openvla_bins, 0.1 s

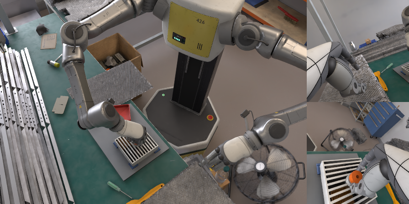R -72 158 1053, -2 58 82, 99 11 -5, 15, tips 15 28 134, 16 73 135, 7 47 78, -11 44 69. L 182 199 854, -54 54 65, 68 -16 71, 23, tips 14 -23 134, 16 -78 135, 7 -47 80, -11 -43 72. Base. Camera 1026, 2 -58 -82

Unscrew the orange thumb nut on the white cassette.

127 128 128 128 124 122 1 128 128 128 128 128 128 128 128 127 128 128 127 128 128 128 128 128 128 57 128 128 128 128 128 128 128 128 128 128 128 128 128 128 128
